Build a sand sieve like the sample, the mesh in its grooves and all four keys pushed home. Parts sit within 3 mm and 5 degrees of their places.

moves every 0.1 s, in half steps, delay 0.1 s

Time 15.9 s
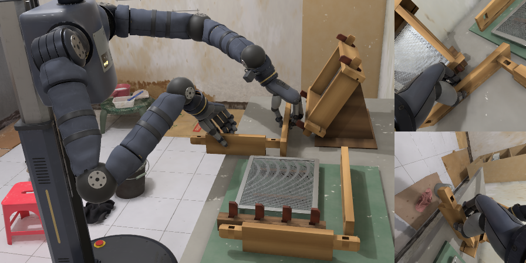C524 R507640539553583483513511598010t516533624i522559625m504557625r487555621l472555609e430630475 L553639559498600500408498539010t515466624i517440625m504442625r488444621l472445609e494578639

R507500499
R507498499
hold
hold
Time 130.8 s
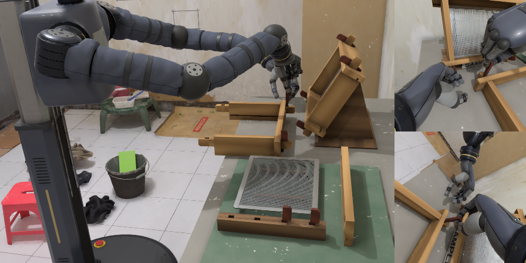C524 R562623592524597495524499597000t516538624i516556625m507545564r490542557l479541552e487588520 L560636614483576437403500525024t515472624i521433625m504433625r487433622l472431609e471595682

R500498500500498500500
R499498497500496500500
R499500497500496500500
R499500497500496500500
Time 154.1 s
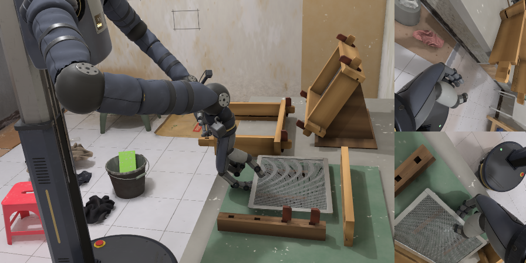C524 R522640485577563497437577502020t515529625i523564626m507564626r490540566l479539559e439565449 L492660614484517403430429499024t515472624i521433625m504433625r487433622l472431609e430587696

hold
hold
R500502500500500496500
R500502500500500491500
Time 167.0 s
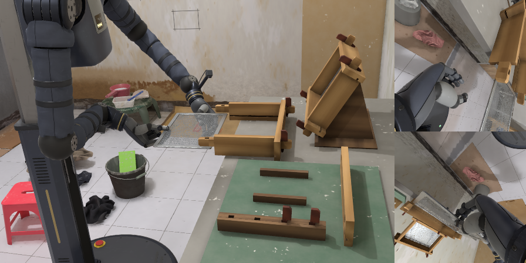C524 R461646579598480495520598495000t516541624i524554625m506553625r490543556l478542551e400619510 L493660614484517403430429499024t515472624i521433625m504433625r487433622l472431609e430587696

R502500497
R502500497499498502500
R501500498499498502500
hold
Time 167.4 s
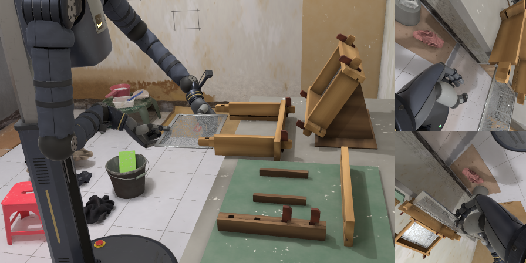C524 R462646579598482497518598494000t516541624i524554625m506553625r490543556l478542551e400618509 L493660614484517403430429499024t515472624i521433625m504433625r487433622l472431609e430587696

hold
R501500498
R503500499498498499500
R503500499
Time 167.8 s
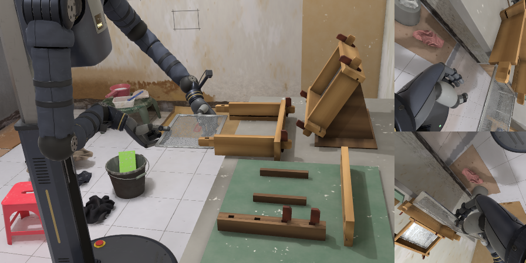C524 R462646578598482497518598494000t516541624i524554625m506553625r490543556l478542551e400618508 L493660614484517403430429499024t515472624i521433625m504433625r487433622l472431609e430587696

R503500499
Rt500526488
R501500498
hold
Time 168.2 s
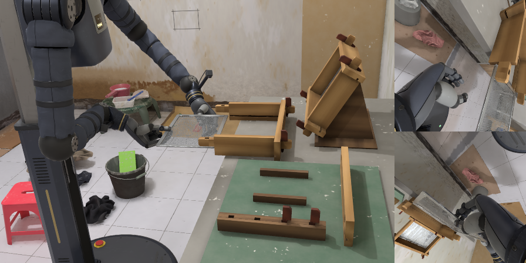C524 R462646578598482498518598494000t516541624i524554625m506553625r490543556l478542551e400618508 L493660614484517403430429499024t515472624i521433625m504433625r487433622l472431609e430587696

hold
hold
R500498500502500501500
R501496498
hold
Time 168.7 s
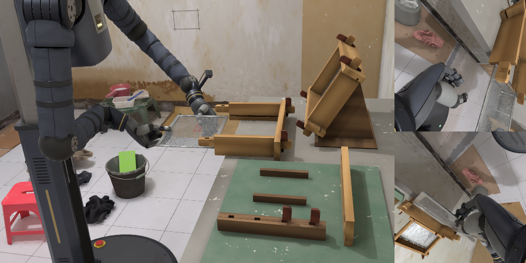C524 R463646578598483498517598495000t515540624i524554625m506553625r490543556l478542551e400618507 L493660614484517403430429499024t515472624i521433625m504433625r487433622l472431609e430587696

R500500500501500498500
hold
hold
R500498500
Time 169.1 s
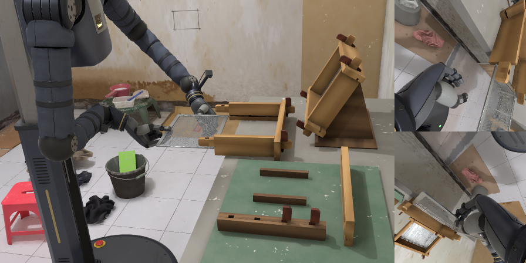C524 R463646578598482498518598495000t515540624i524554625m506553625r490543556l478542551e400618507 L493660614484517403430429499024t515472624i521433625m504433625r487433622l472431609e430587696

R500498500503500499500
hold
hold
R503500499
hold
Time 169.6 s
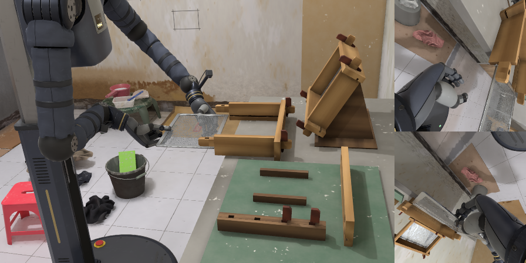C524 R463646578598482498518598496000t515540624i524554625m506553625r490543556l478542551e400618507 L493660614484517403430429499024t515472624i521433625m504433625r487433622l472431609e430587696

hold
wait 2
R502500501498500499500
hold
R504500500
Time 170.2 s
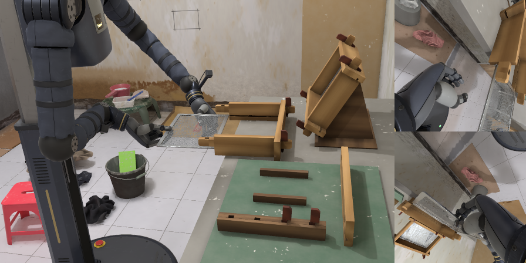C524 R463646578598482498518598496000t515540624i524554625m506553625r490543556l478542551e401618507 L493660614484517403430429499024t515472624i521433625m504433625r487433622l472431609e430587696

hold
hold
hold
hold
R499498497500498500500
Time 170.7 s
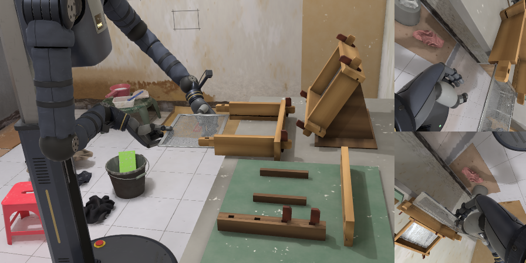C524 R464646578598482498518598495000t515541624i524554625m506553625r490543556l478542551e401618507 L493660614484517403430429499024t515472624i521433625m504433625r487433622l472431609e430587696

hold
hold
hold
R502500501
R503500502
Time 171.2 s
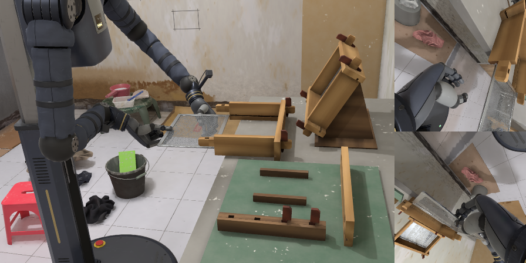C524 R464646578598482499518598496000t515540624i524554625m506553625r490543556l478542551e401618507 L493660614484517403430429499024t515472624i521433625m504433625r487433622l472431609e430587696

hold
Rt499526488
hold
hold
R505500498500502500500
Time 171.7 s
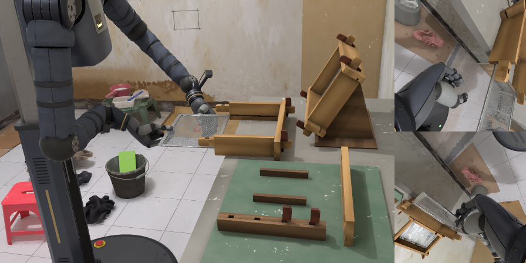C524 R464646578598482499518598496000t515540624i524554625m506553625r490543556l478542551e401618507 L493660614484517403430429499024t515472624i521433625m504433625r487433622l472431609e430587696

R513500498
R514500499
R513500498e514502499
R512500495
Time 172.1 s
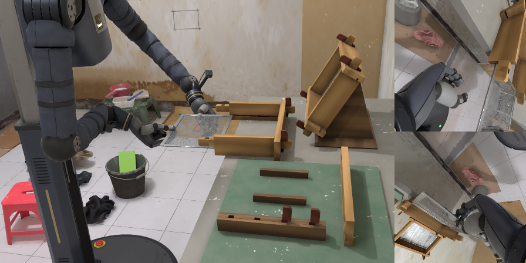C524 R466646578598482498518598495000t515540624i524554625m506553625r490543556l478542551e402618507 L493660614484517403430429499024t515472624i521433625m504433625r487433622l472431609e430587696

R514500496
R514500496
R514500496
R514498496
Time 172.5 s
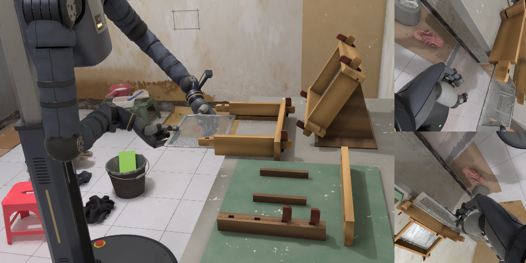C524 R469646577598482498518598495000t515540624i524554625m506553625r490543556l478542551e404619507 L493660614484517403430429499024t515472624i521433625m504433625r487433622l472431609e430587696

R512498495
R508498498
hold
hold
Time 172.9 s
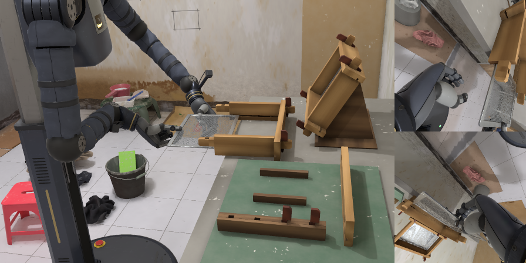C524 R471646577598482498518598495000t515540624i524554625m506553625r490543556l478542551e406619506 L493660614484517403430429499024t515472624i521433625m504433625r487433622l472431609e430587696

R498500499
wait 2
R510500499
R520502497
R523500496
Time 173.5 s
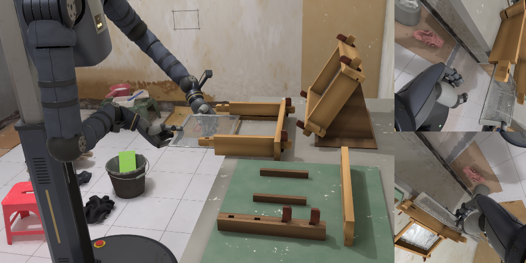C524 R473646576598482498518598495000t515540624i524554625m506553625r490543556l478542551e406619506 L493660614484517403430429499024t515472624i521433625m504433625r487433622l472431609e430587696

R521500495
R522500494
R523500492
R522500494
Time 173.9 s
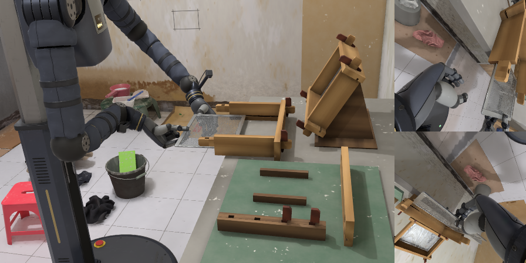C524 R478646575598482498518598495000t515540624i524554625m506553625r490543556l478542551e408619506 L493660614484517403430429499024t515472624i521433625m504433625r487433622l472431609e430587696

R521498495
R522498494
R522500494
R522500494
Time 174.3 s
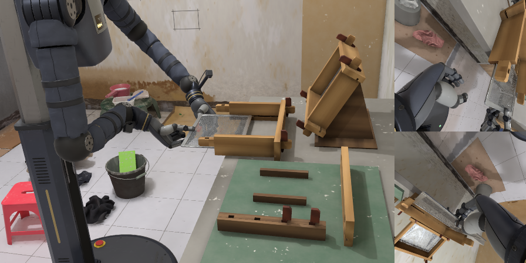C524 R483646574598482498518598495000t515540624i524554625m506553625r490543556l478542551e411618505 L493660614484517403430429499024t515472624i521433625m504433625r487433622l472431609e430587696

R522500494
R522498494
R519498495
R512500495
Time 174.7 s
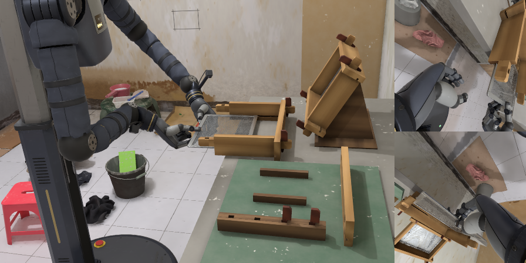C524 R487646573598482498518598495000t515540624i524554625m506553625r490543556l478542551e414618505 L493660614484517403430429499024t515472624i521433625m504433625r487433622l472431609e430587696

hold
hold
hold
R510500499
R521500495
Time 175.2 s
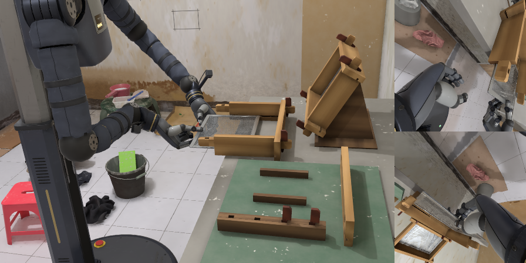C524 R488646573598482498518598495000t515540624i524554625m506553625r490543556l478542551e414618504 L493660614484517403430429499024t515472624i521433625m504433625r487433622l472431609e430587696

R526498494i497486494
R526498494
R526498494
R525496496t500527487i495488495
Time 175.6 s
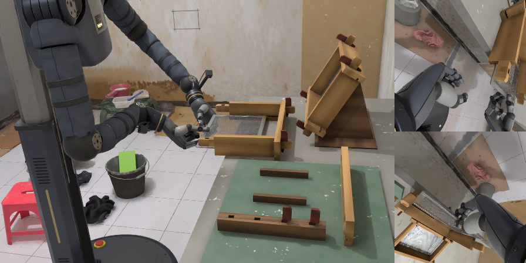C524 R494646571598482498518598496000t515540624i526553625m506553625r490543556l478542551e417618504 L493660614484517403430429499024t515472624i521433625m504433625r487433622l472431609e430587696

R523498495
R524498493
R523498492
R522500494
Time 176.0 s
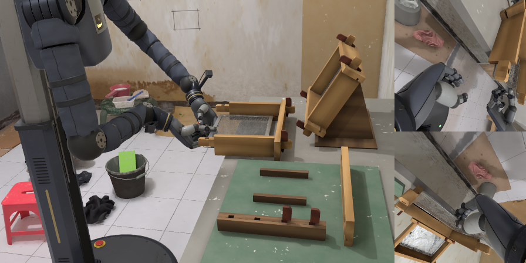C524 R499646570598482498518598495000t515540624i525553625m506553625r490543556l478542551e420617504 L493660614484517403430429499024t515472624i521433625m504433625r487433622l472431609e430587696

R523500495
R523498495i495487494m499489494
R514498496
hold
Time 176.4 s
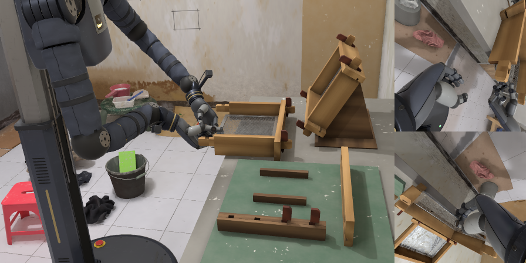C524 R504646569598482498518598495000t514540624i523554625m505553625r490543556l478542551e422617504 L493660614484517403430429499024t515472624i521433625m504433625r487433622l472431609e430587696

R500500500t502526488i498485494
hold
hold
R502498501
